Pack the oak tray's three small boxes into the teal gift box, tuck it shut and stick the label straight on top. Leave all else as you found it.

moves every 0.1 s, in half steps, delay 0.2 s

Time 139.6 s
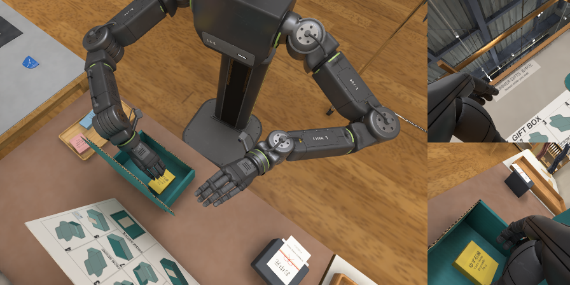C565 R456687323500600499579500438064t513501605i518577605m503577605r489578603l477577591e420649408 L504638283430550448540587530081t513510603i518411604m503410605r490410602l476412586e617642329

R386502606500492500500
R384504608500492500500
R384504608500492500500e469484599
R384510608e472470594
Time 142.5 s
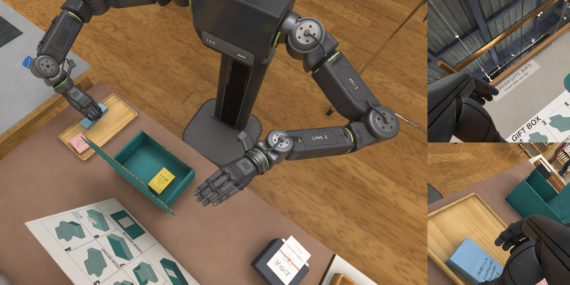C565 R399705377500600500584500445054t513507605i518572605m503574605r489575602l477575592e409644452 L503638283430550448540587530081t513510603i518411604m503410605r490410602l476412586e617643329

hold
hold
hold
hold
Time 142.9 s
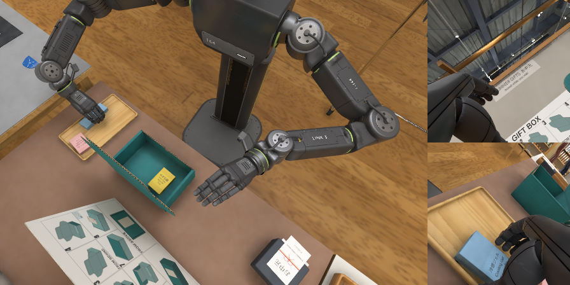C565 R400709377500600500584500445056t513505604i518574605m503574605r489575603l477575592e409646451 L504638283430550448540587530081t513510603i518411604m503410605r489410602l476412586e617643329

Rt500504500i500497500m500497500r500498500l500498500
Rt500506500i500495500m500495500r500496500l500495500
Rt500506500i500495500m500495500r500496500
Rt500506500i500495500m500495500r500495500l500496500
Ri500495500m500495500r500495500l500495500
Rt500504500i500495500m500495500r500495500l500495500
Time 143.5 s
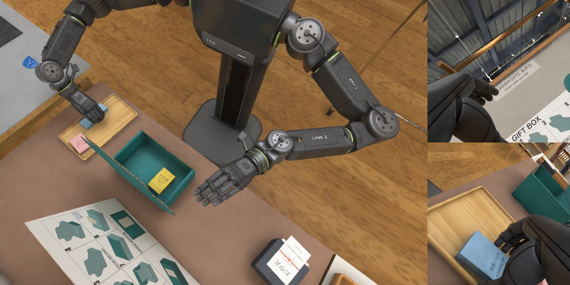C565 R400709377500600500584500445046t513511604i518569605m503569605r489571602l477570592e409646451 L504638283430550448540587530081t513510603i518411604m503410605r490410602l476412586e617643329

Rt500503500i500495500m500495500r500495500l500495500
Rt499500500i500495500m500495500r500495500l500495500
Rt500503500i500499500m500499500r500494500l500496500
Rt500511498i500496499m500499499
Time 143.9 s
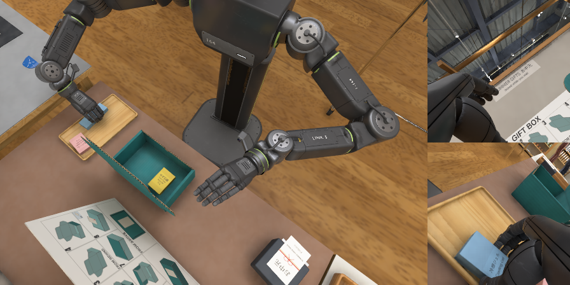C565 R400709377500600500584500445038t513513604i518563605m503563606r489564603l477564592e409646451 L504638283430550448540587530081t513510603i518411604m503410605r490410602l476412586e617643329

Rt501519497i500494499m500498499r500497499
Rt501519497i500492499m500497499r500497499
Rt501519496i500490498m500494499l500498500
hold
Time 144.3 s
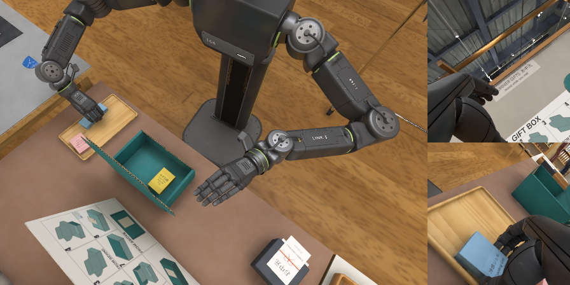C565 R400709377500600500584500445035t513515604i518563605m503563605r489563603l477561592e409646451 L504638283430550448540587530081t513510603i518411604m503410605r489410602l476412586e617643329

hold
R501472501t500518496r501496499
R504446499
R515428486500502500500
R534428469500504500500
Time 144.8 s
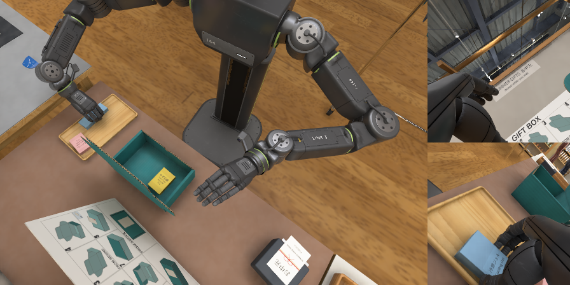C565 R400708377500600500583500445035t514516604i518563605m503563605r489562602l477559592e409645452 L503638283430550448540587530081t513510603i518411604m503410605r490410602l476412586e617643329

R561438446500508500500
R585446424500508500500e496492463
R598452412500508500500e498498450
R603454405e498498433
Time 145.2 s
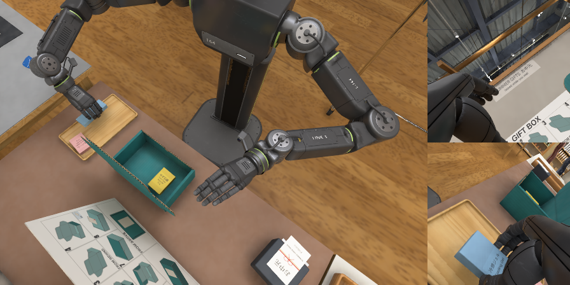C565 R407696370500600501582501442035t514516604i518563605m503563605r490562602l477559592e408642450 L504638283430550448540587530081t513510603i518411604m503410605r490410602l476412586e617643329

R604454403
R604454403499502499500
R604458406
R607464406
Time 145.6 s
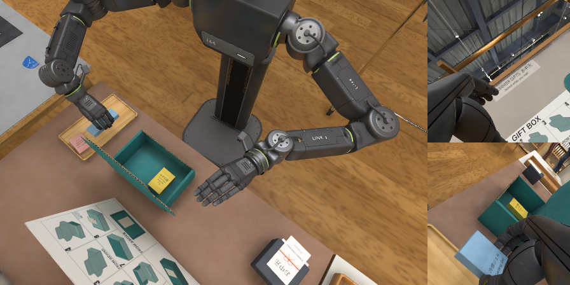C565 R423689354500600501580501440035t514516604i518563605m503563605r490562602l477559592e408642439 L504638283430550448540587530081t513510603i518411604m503410605r490410602l476412586e617643329

R607478406497502500500e521500402
R607488406
R605500405497504500500
R600508410497504500500
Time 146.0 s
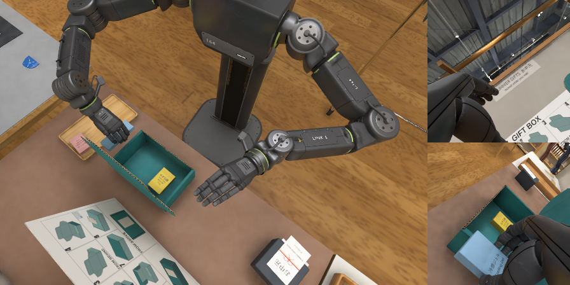C565 R439685339500600501580501440035t514516604i518563605m503563605r490562602l477559592e411643424 L504638283430550448540587530081t513510603i518411604m503410605r490410602l476412586e617643329

R573508435
hold
hold
R504500499500502500500t499518496m501495499r500497500
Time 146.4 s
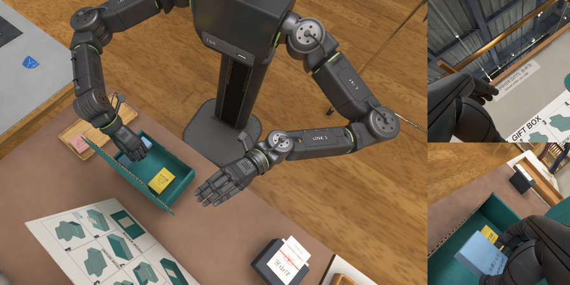C565 R452686327500600500579500438035t514516604i518563605m503563605r490562602l477559592e416644412 L504638283430550448540587530081t513510603i518411604m503410605r490410602l476412586e617642329

hold
hold
hold
R497538500497500500500
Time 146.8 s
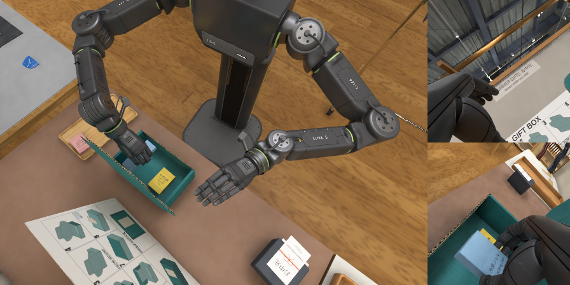C565 R453686327500600500578500438035t513516604i518563605m504563605r490563603l477559592e416644411 L504638283430550448540587530081t513510603i518411604m503410605r490410602l476412586e617642329

R493578498
R493606498
R496608498e519546494
R499590501
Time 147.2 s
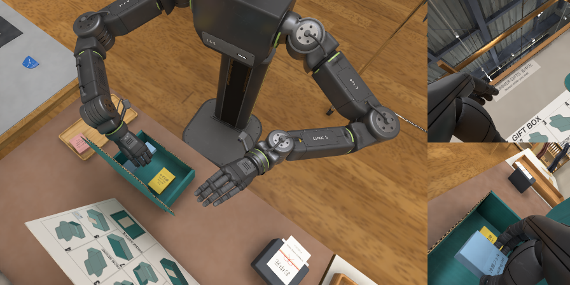C565 R452693326500600500578500438035t513516604i518563605m504563605r489563603l477559592e418649411 L504638283430550448540587530081t513510603i518411604m503410605r490410602l476412586e617642329

R500568503
R501542504
hold
hold
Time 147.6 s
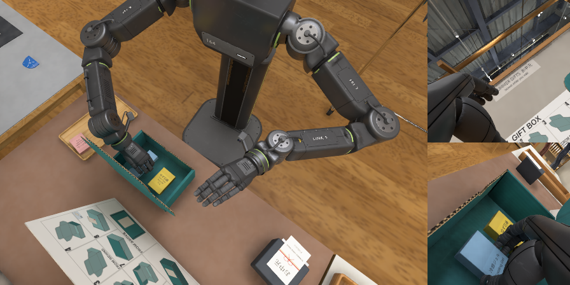C565 R452708326500600500578500438035t513516604i518563605m504563605r489563603l477559592e420654411 L504638283430550448540587530081t513510603i518411604m503410605r490410602l476412586e617643329

hold
hold
hold
Rt500509498i499495499m500497499r500498500
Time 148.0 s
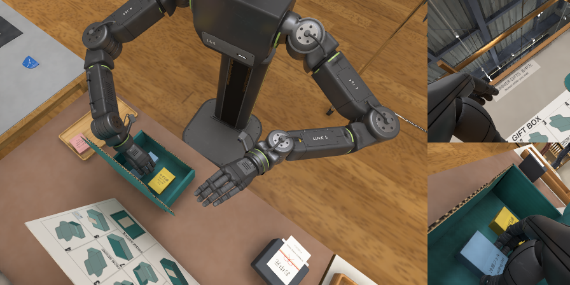C565 R452709326500600499578500438035t513516604i518563605m504563605r489563603l477559592e420654411 L504638283430550448540587530081t513510603i518411604m503410605r490410602l476412586e617643329

Rt501500500i500499500m500499500r500499500
Rt500499500i500501500m500501500r500501500l500501500
Rt500499500i500502500m500502500r500502500l500502500
Rt499499500i500503500m500503500r500503500l500503500
Rt500498500i500503500m500503500r500504500l500504500
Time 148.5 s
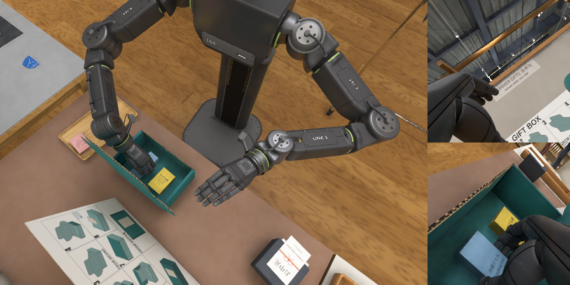C565 R452709326500600499578500438039t513513605i518565605m504564606r489564603l477560592e420654411 L504638283430550448540587530081t513510603i518411604m503410605r490410602l476412586e617643329

Rt500495500i500505500m500505500r500507500l500510500
Rt500496500i500503500r500505499
Ri500502500l500507500
hold
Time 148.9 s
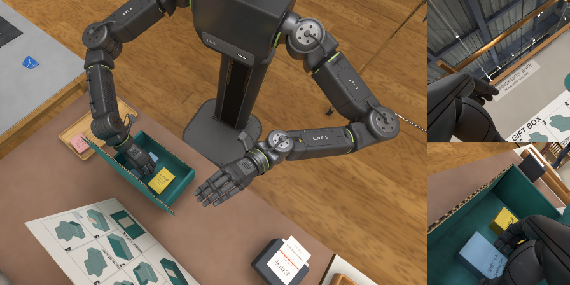C565 R452709326500600499578500438047t513509605i518569605m503569606r489570603l477569592e420654411 L504638283430550448540587530081t513510603i518411604m503410605r489410602l476412586e617643329

R500486503
R501464501
R503434500
R501406499
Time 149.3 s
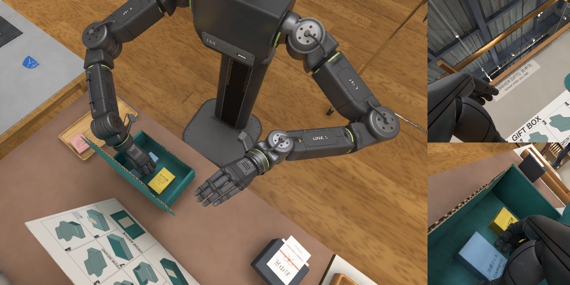C565 R452707326500600499578500438048t513509605i518569605m503570606r489571602l477572592e420654411 L504638283430550448540587530081t513510603i518411604m503410605r490410602l476412586e617643329

R491394505
R474400522e477452516
R450416541501502499500e469454540
R427436562e464462564
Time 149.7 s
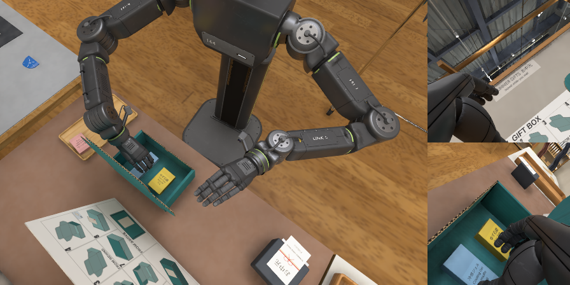C565 R451693326500600499578500438049t513509605i518569605m503570606r489571602l477572592e417647412 L504638283430550448540587530081t513510603i518411604m503410605r490410602l476412586e617643329

R412450579501504499500e465476579
R403456590501504499500e467480591
R398464590500506500500e471478592
R391474585500506500500
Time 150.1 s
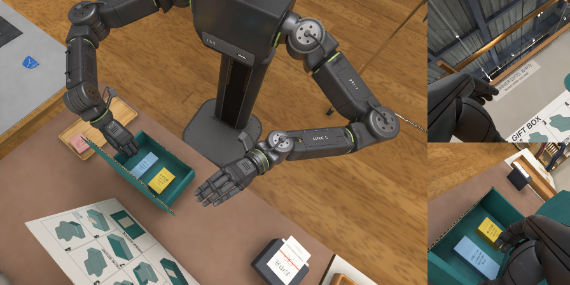C565 R437683338500600499577499436049t513509605i518569605m503570606r489571602l477572592e411642423 L504638283430550448540587530081t513510603i518411604m503410605r490410602l476412586e617642329

R387494572501508501500
R383518557503508500500
R381538537503510500500
R382552517500510500500
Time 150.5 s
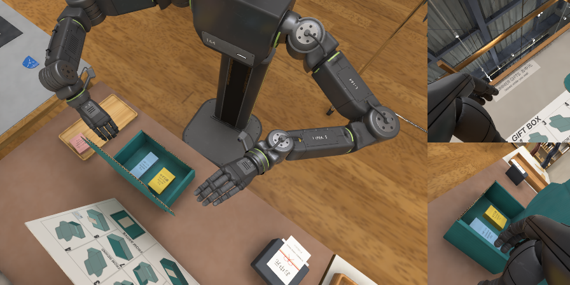C565 R421681348500600499575500433049t513509605i518569605m503570606r489571602l477572592e408640436 L504638283430550448540587530081t513510603i518411604m503410605r490410602l476412586e617643329

R383558494500510500500
R385556473499510501500
R406546467
R441528475
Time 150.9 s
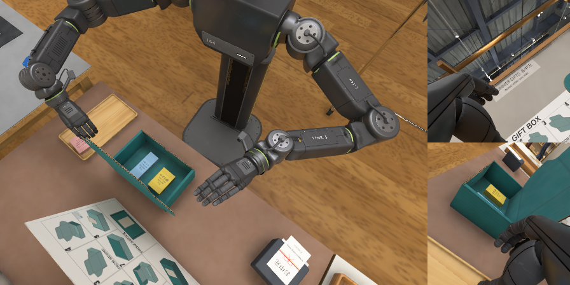C565 R402690349501600499571499430049t513509605i518569605m503570606r489571602l477572592e409643432 L504638283430550448540587530081t513510603i518411604m503410605r490410602l476412586e617642329

hold
hold
hold
hold
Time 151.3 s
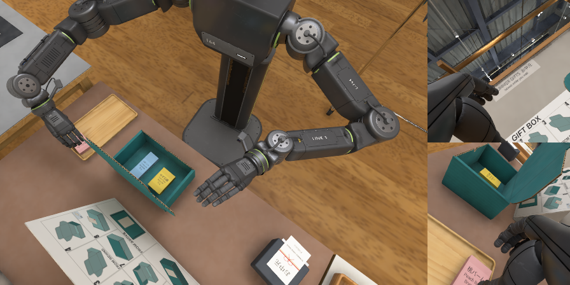C565 R395693345501600499570499428049t513509605i518569605m503570606r489571602l477572592e411644426 L504638283430550448540587530081t513510603i518411604m503410605r490410602l476412586e617642329

R500500500
hold
hold
hold
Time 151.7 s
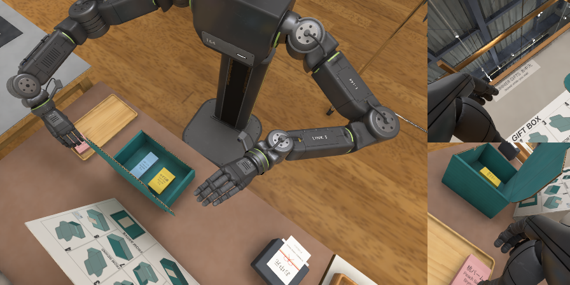C565 R394693345500600499570499428049t513509605i518569605m503570606r489571602l477572592e411644425 L504638283430550448540587530081t513510603i518411604m503410605r490410602l476412586e617642329

R495532510503500500500t500495500i500505500m500505500r500505500l500504499
R488562517t500490500i500511500m500511500r500510500l500509497
R488576517t500485500i500515500m500515500r500515500l500512496
R492568512t500488499i500510500m500512499l500510496
R498556507i500506499r500507500e510518485
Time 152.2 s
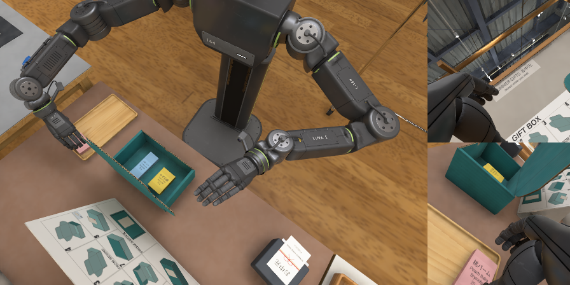C565 R393701347500600500570500428069t513499605i518580606m503580606r489580602l477581589e412647424 L504638283430550448540587530081t513510603i518411604m503410605r490410602l476412586e617642329

R501544504m500503500e508512485
R501530501m500501500
hold
hold
